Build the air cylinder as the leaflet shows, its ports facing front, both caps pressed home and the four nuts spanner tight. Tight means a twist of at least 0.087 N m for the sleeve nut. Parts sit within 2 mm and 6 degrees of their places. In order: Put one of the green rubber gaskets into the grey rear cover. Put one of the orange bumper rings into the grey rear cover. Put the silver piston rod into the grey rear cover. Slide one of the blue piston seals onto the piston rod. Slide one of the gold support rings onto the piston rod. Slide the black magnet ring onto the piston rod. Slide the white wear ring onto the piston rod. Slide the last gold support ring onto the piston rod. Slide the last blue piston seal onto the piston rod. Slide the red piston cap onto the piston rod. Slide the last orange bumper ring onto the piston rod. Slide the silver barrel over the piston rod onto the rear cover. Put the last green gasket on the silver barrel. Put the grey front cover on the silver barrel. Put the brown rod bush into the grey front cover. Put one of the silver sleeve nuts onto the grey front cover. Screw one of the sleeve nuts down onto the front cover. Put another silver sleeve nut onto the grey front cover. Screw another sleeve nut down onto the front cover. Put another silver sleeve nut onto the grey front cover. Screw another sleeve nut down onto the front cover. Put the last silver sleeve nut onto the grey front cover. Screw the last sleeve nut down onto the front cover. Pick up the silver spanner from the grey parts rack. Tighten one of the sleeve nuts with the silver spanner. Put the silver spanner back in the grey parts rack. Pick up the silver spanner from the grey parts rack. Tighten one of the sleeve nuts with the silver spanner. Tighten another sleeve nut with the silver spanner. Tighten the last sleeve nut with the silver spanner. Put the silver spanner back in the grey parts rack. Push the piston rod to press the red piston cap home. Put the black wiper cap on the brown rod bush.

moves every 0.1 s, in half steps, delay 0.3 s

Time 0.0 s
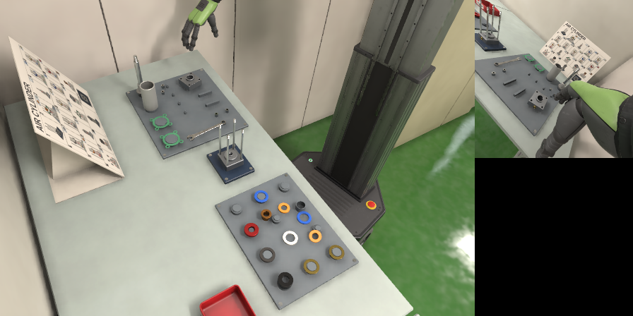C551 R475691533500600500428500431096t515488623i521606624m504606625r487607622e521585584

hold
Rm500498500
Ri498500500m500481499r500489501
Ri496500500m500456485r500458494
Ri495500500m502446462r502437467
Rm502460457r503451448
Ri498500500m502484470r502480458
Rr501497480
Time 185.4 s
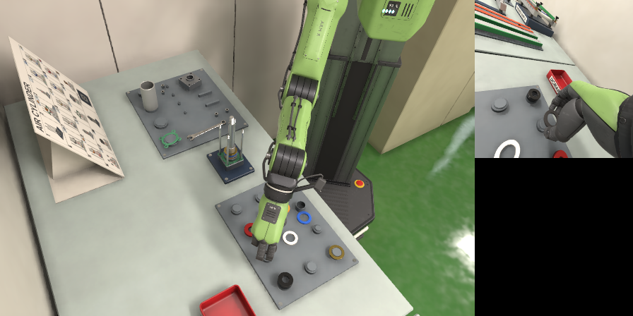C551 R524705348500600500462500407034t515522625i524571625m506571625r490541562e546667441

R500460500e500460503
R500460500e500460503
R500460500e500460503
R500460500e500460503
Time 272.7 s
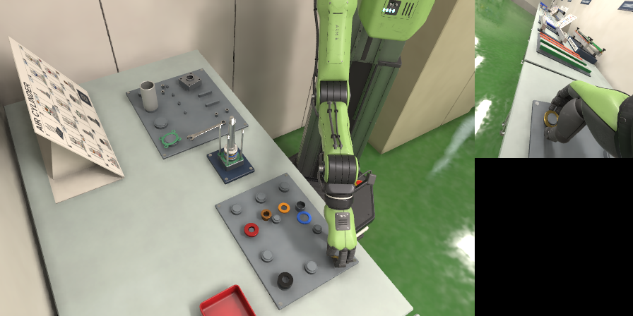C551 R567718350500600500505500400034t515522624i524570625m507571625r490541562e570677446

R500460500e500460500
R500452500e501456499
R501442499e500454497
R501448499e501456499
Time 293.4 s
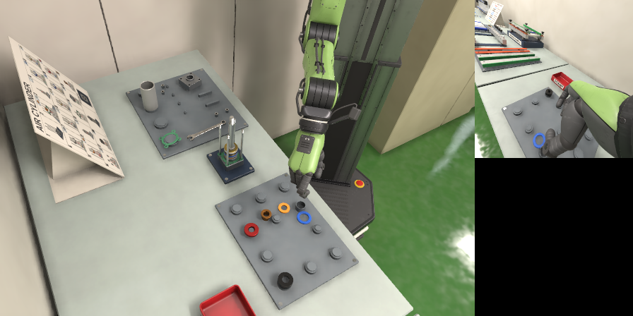C551 R550686375523596485448500415031t516515608i516578607m506544574r490540566e561649476

Rt500501499
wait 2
R500508500e501510499
R500524500e501524499
R500538500e501538499
R500548500e500544500
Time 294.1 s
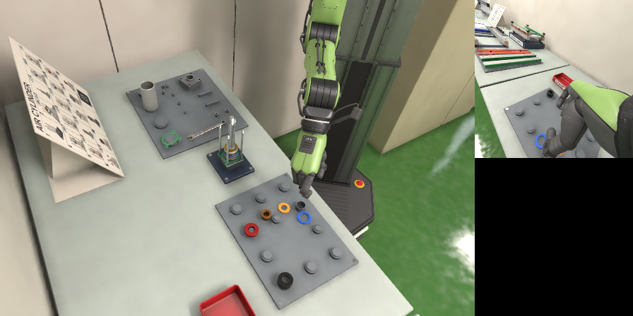C551 R551686375523596485448499415029t516516607i516577607m506544574r490540566e561649476

R500556500e500546500
R500554500e500544500
R501546501e500542500
R501538501e500542500
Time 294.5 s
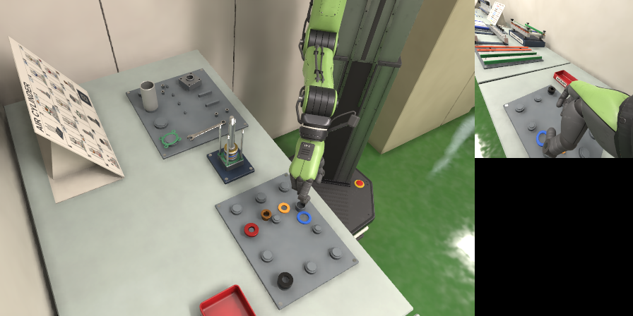C551 R550695375523596485448499415029t516516607i516577607m506544574r490540566e561658476

R500540500e500542500
R500542500e500542497
R500542500e500542497
R500540500e500542497
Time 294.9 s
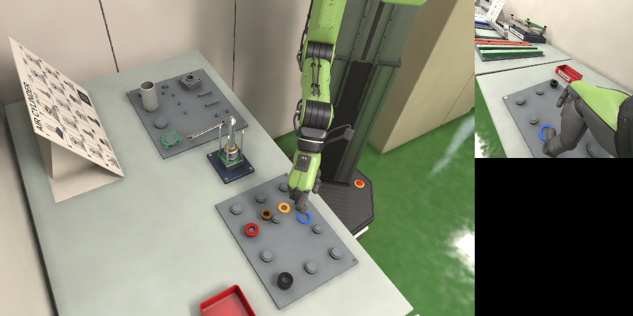C551 R551704375523596485448499415029t516516607i516577607m506544574r490540566e562667476

R500540500e500542497
R500538500e500542497
R500530500e500542497
R500516500e500526497
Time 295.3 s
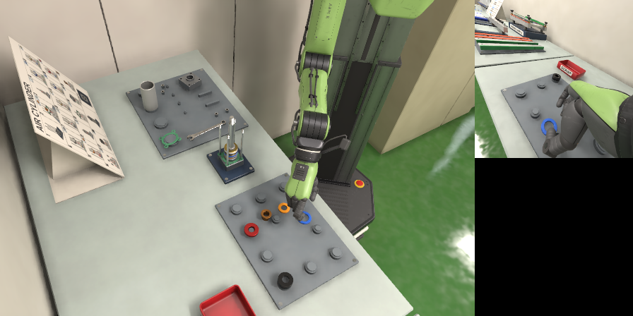C551 R551713375523596485448500415029t516516607i516577607m506544574r490540566e562676476

hold
hold
hold
hold
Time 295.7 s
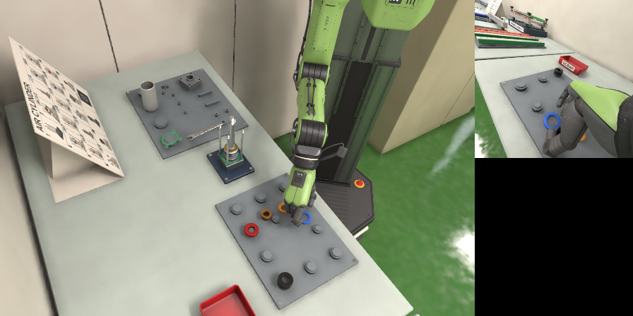C551 R550718375523596485448500415029t516516607i516577607m506544574r490540566e561682476

R500502500
R500512500e500512500
R500524500e500526500
R500530500e501532499
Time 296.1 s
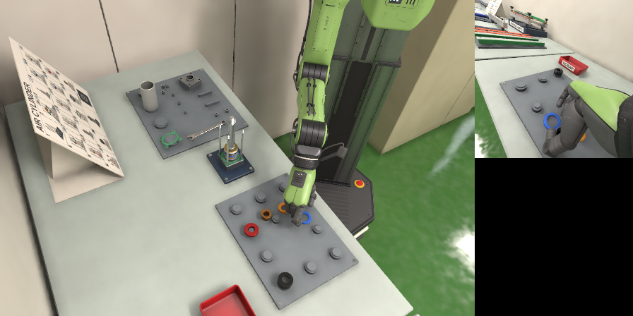C551 R550718375523596485448499415029t516516607i516577607m506544574r490540566e561682476

R500520500e501522499
hold
hold
hold
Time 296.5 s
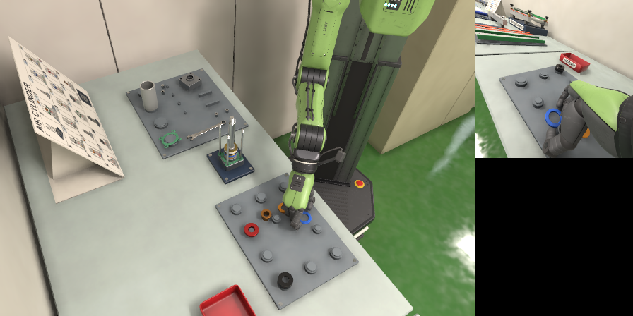C551 R550723375523596485448499415029t516516607i516577607m506544574r490540566e561687476

hold
Rt500503500i500496501
Rt501505500
Ri501495500
Rt501504500i501495500
R500502500i501495500
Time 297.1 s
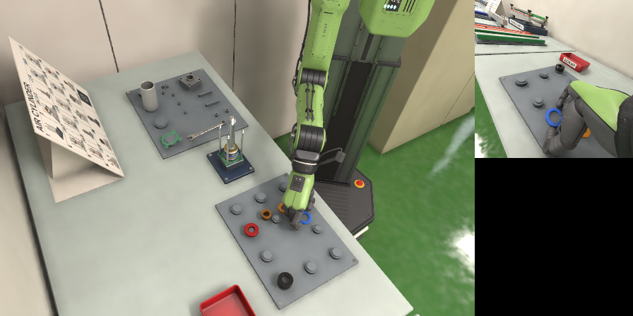C551 R551723375523596485448500415027t516517607i516575608m506544574r490540566e561687476

Rt500502500i500500499
Rt499498500i500499500
Rt499500499i500497499m500500499r500500499
Rt499501499i500495499m500500497r500500497
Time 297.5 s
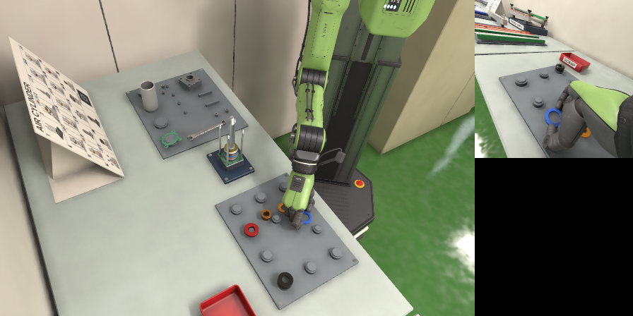C551 R551723375523596485448499415021t517521606i517572608m506544574r490540566e561687476

R500500500
R501490501t500503500i501495499m500500497r500500497e500490500
R501476501m500500497r500500497e500476500
R500466500m500500497e500466500
R500470500t500501499i500497499m500500497r500501497e500468500
R500484500
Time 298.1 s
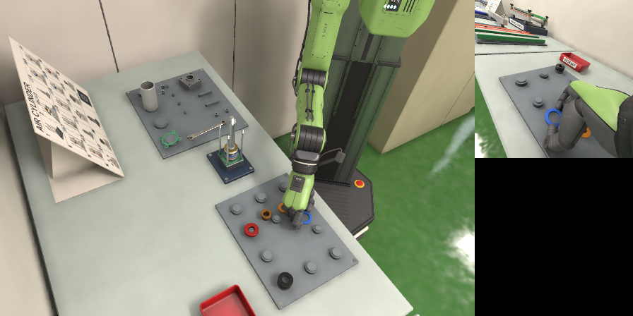C551 R551722375523596485448500415020t516522607i517570608m506544571r490540562e561685476

Rr500501500
hold
hold
hold
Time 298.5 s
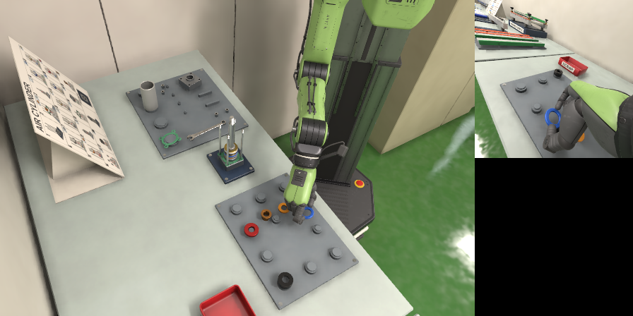C551 R551717375523596485448500415020t517521607i517570608m506544567r490541559e561681476

R500496500
R500488500e500486500
R500474500e500470500
R500460500e500458500
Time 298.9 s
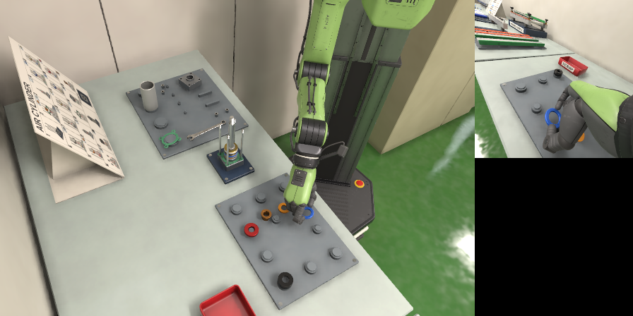C551 R551717375523596485448499415020t517521607i517570608m506544567r490542560e561681476

R500448500e500456497
R500446500e500456497
R500452500e500456497
R500456500e500456500
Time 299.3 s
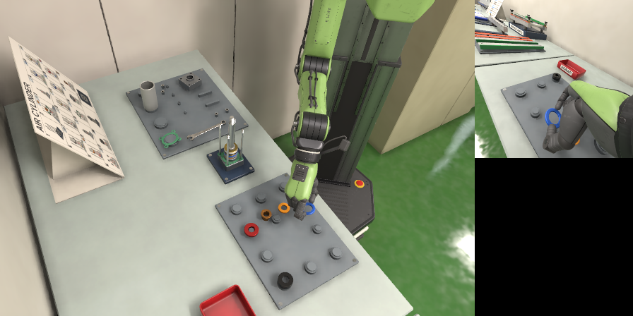C551 R551709375523596485448499415020t517521607i517570608m506544567r490542560e561673476

R500456500e500456500
R500456500e500456500
R500456500e500456500
R500458500e500456500
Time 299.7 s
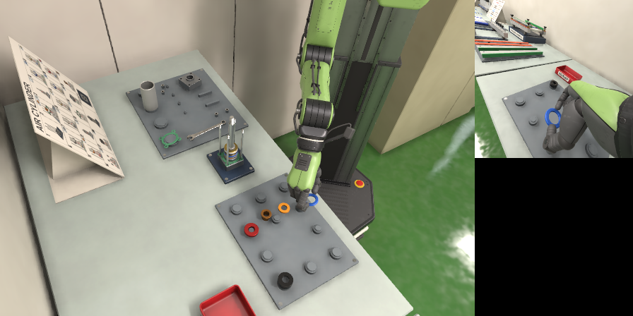C551 R550699375523596485448499415020t517521607i517570608m506544567r490542560e561664476

R500458500e500456500
R501462501e500456500
R501470501e501458501
R501484501e500474500
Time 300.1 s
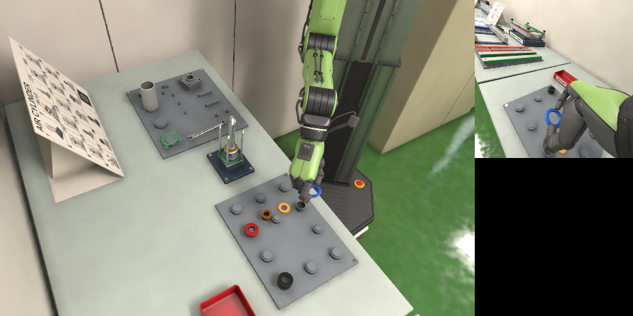C551 R550691375523596485448499415020t517521607i517570608m506544567r490542560e561657476

hold
hold
hold
hold
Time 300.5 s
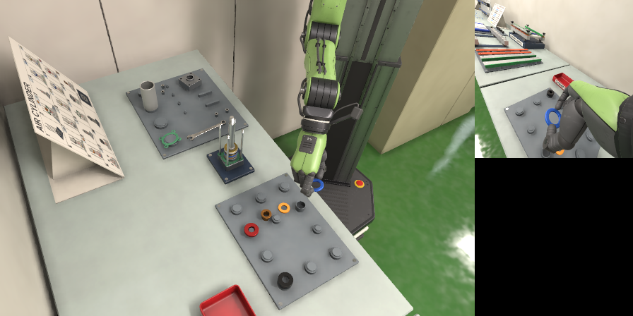C551 R551686376523596485448500415020t517521607i517570608m506544567r490542560e561649476

R492494506500502500500
R481490512501506501500
R467484524501510501500
R456480534501514501500
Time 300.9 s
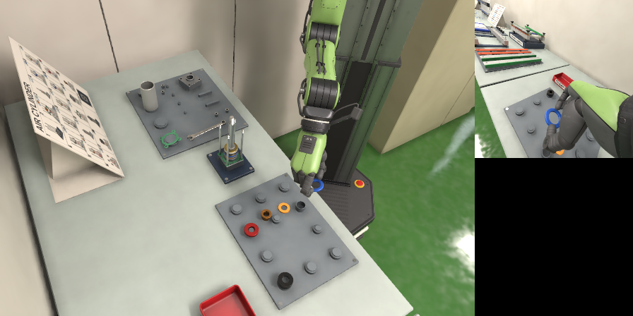C551 R550686376523596485447500415020t517521607i517570608m506544567r490542560e561649476

R450476538503516503500
R447474541503516503500
R447472544504516504500
R447472544503516505500
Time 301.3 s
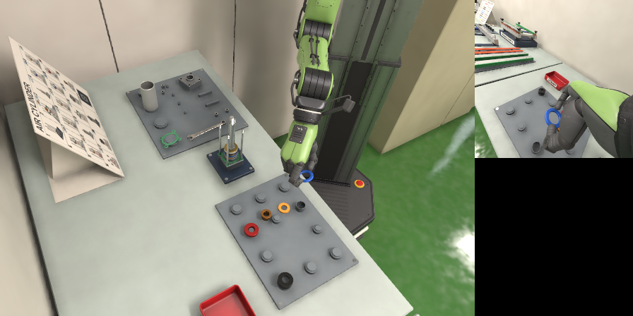C551 R542682382521597484440500420020t517521607i517570608m506544567r490542560e555650481

R447472544503516505500
R446472545505516507500
R446472545505516507500
R446474545503516508500
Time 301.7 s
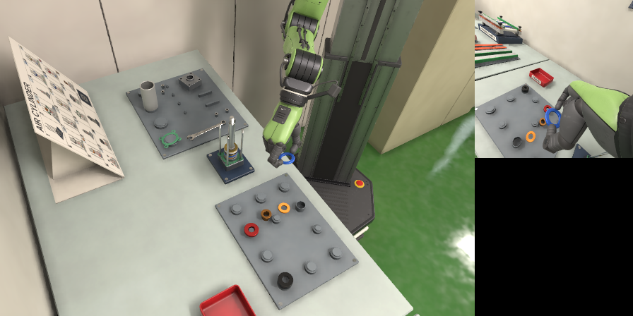C551 R531676391516597484431499428020t517521607i517570608m506544567r490542560e545648488

R449474545503516508500
R449476548505516510500
R447482550506518508500
R447488550509518508500
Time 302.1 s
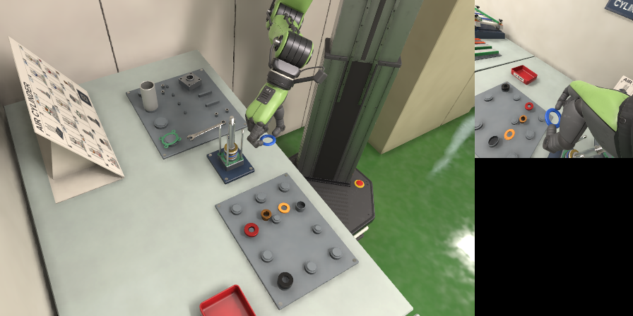C551 R519670401509599485423497436020t517521607i517570608m506544567r490542560e534645495

R449494551509520508500
R453504552509522505500
R460516550509520502500
R466524544510518501500
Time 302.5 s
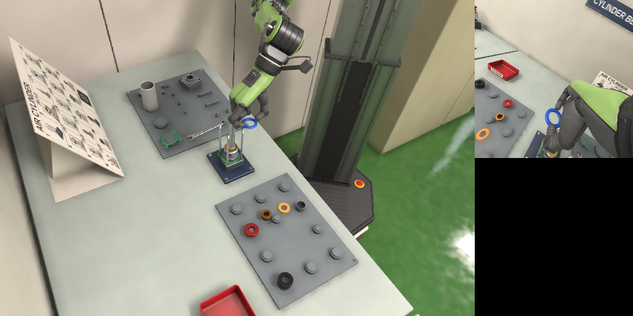C551 R508668411501599490415495447020t517521607i517570608m506544567r490542560e524639502

R475524534508516500500
R484518524506512500500
R491510513
hold
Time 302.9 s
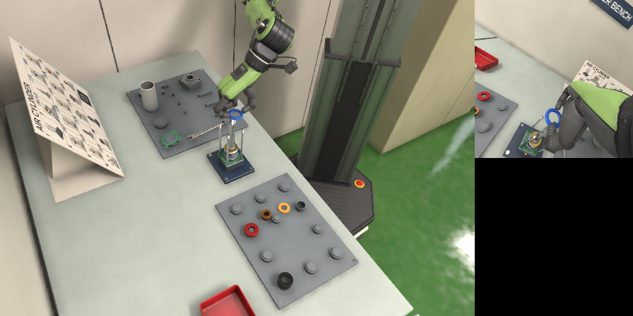C551 R501672421499600496409497459020t517521607i517570608m506544567r490542560e519635507

hold
hold
R501504499
R501516499e500516500
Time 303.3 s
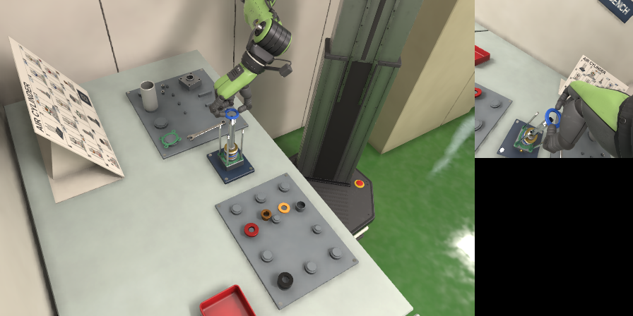C551 R500673423499600497408497461020t517521607i517570608m506544567r490542560e518635508

R500528500e500530500
R501530501e499534499
R500518500e500522500
hold
hold
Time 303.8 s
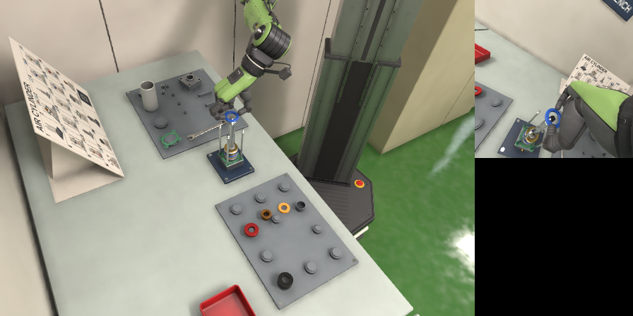C551 R500678423499600497408498461020t517521607i517570608m506544567r490542560e518640508

hold
hold
R501500501497504497500
R501500501494508497500
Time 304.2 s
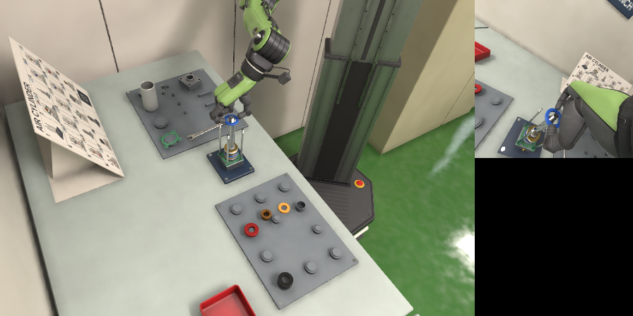C551 R500679423499600497408497461020t517521607i517570608m506544567r490542560e518640508

hold
R501500499499504499500
Rm500500501
R500500500500500500500
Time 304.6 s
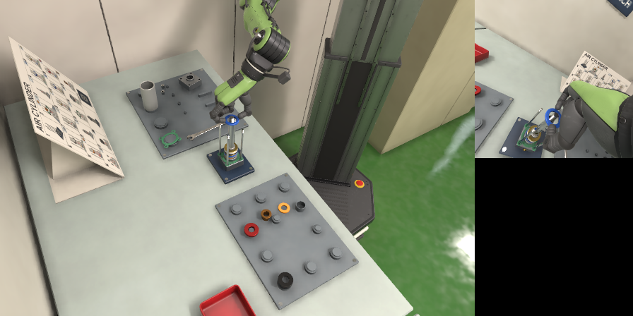C551 R500679423500600494407498464020t517521607i517570608m506544567r490542560e518640509

R500500500r500499501
Ri500498500m500500501
Rt500501500i500499500m500500499r500501500
Rt500499500i500501500m500500499r500501499
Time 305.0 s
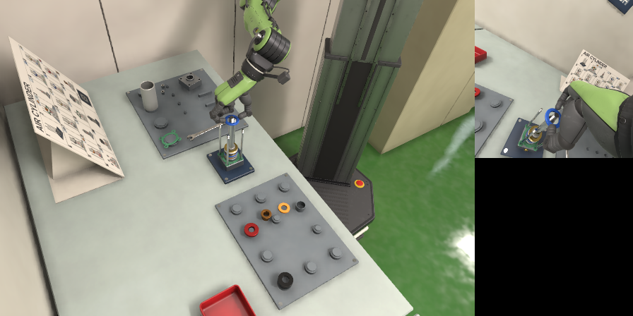C551 R500679423500600494406498465020t517521607i517570608m506544568r490542560e518640508

Rt500497500i500502500
R500500500t499496500i500504500
Ri499505500m500500503r500499502
Rm500500505r500499504
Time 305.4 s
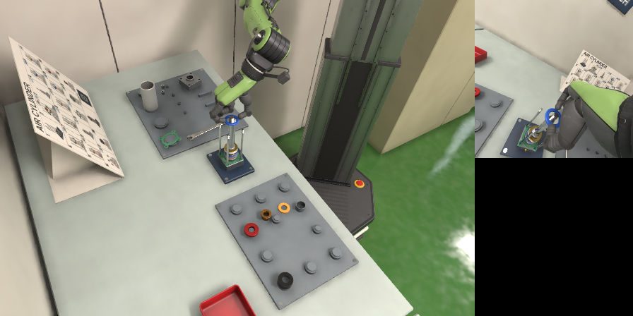C551 R500679422500600494406498465021t517521607i517571608m506544567r490542560e518640508

Rm500500505r500499505
Rm500500503
Rm500500502
hold
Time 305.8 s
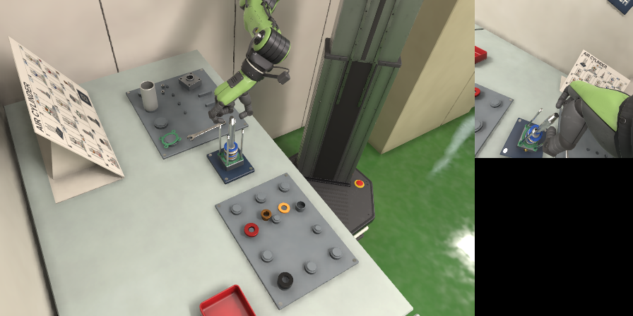C551 R500679422500600494406498465027t516518607i516576608m506543571r490541563e518640508

Rr500500501
hold
R500498497
R497494489499498501500
R493490475496496502500
R491484457495494503500
R491482441495490503500
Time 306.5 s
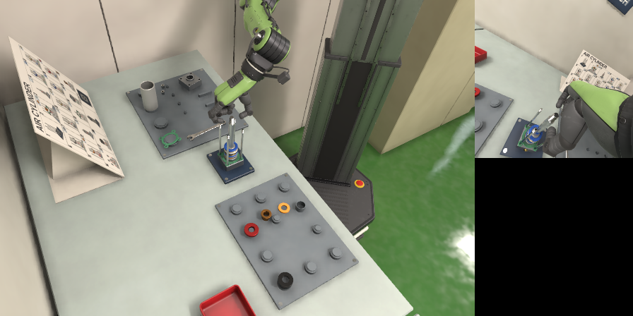C551 R500679422500600494406498465027t516518607i516576608m506543574r490541566e518640508

R496490429496484502500
R505504426500480500500
R514518427503478497500
R523528429505476497500
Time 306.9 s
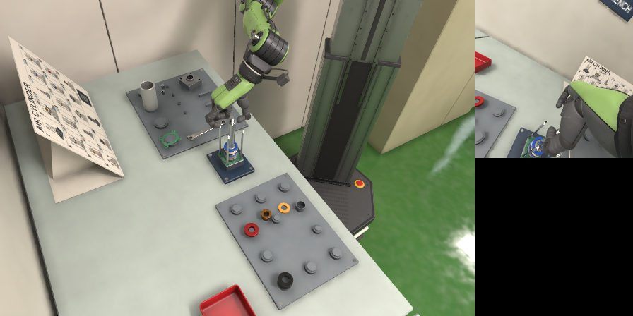C551 R498676412499600491409495459027t516518607i516576608m506543574r490541566e520643499

R527532431505474497500
R529532429504472498500
R527526428506472500500
R527518425504472501500
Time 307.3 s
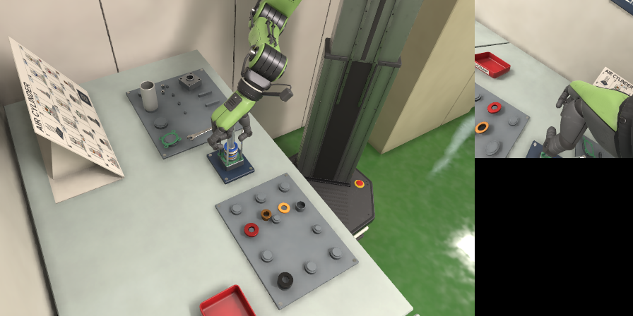C551 R501680397502600494417498445027t516518607i516576608m506543574r490541566e528647485

R528510423503472503500
R531506423503472503500
R532500429502472504500
R531496436499474504500
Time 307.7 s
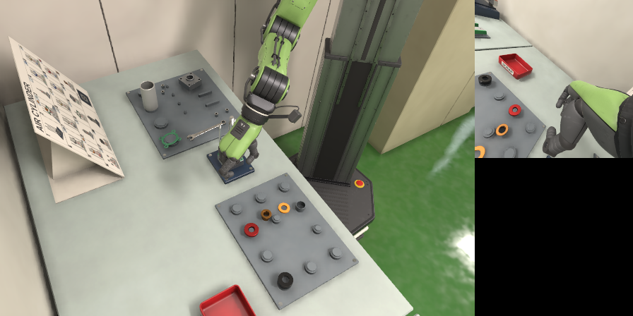C551 R507685382503600498430501429027t516518607i516576608m506543574r490541566e535648471

R523496451499480504500
R517496467500486503500
R509498484
hold
